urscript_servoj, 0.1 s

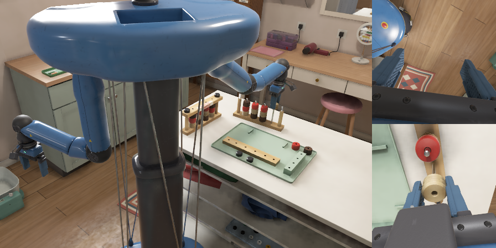R joints 58 46 50 0 -96 -98, 400 -731 935, 0 0 -100, 64 -77 0, 38. L joints 62 -9 118 0 -109 -102, 220 472 864, 0 0 -100, 64 77 0, 94. Torso joints 721. Base. Camera -1007 152 1768, 82 -23 -52, -26 -97 2
servoj([1.0158, 0.8070, 0.8722, 0.0005, -1.6820, -1.7096]) # right
rq_move(152) # right
servoj([1.0739, -0.1599, 2.0553, 0.0026, -1.8958, -1.7727]) # left
rq_move(0) # left
set_torso([0.721])
set_base([0.000, 0.000, 0.0000])

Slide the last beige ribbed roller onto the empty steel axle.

servoj([1.0165, 0.8037, 0.8526, 0.0003, -1.6598, -1.7102]) # right
rq_move(252) # right
set_base([0.000, 0.000, 0.0001])
